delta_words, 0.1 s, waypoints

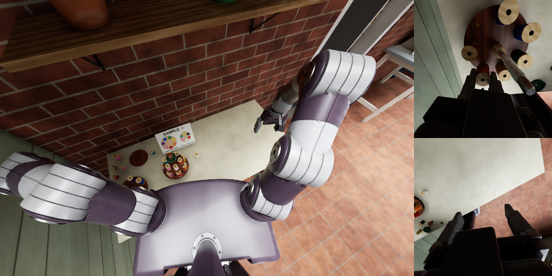R 296 601 407, 0 100 0, 100 0 10, 94. L -451 827 109, 0 100 0, 99 0 15, 31. Base. Camera 1733, 0 86 51, 100 0 0

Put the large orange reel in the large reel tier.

R right 0 L right 1 down 26 tipaway 0 close 9 B501500500
